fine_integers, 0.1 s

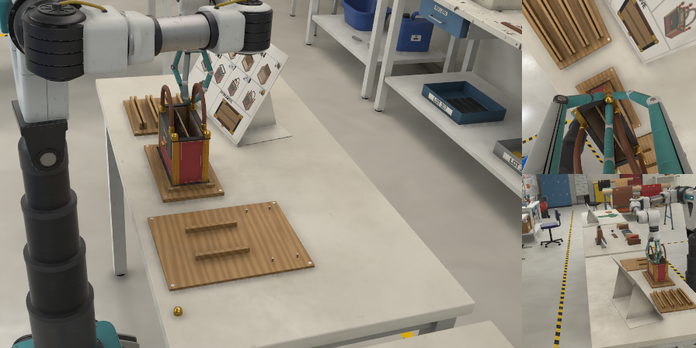R 421 217 161, 0 0 -100, 43 -90 0, 19, tips 0 -16 200, 13 8 200, -14 8 200. Base. Camera -138 -1256 909, 41 75 -53, 90 -43 8
42149,21711,16146,-30617,-6948,-60,1865,0,-1580,19967,1349,776,19966,-1358,809,19976,0,0,0

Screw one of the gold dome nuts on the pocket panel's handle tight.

42147,21699,16161,-30917,-5414,-47,0,0,-923,19725,599,324,19667,-600,352,19675,-3,-4,-1
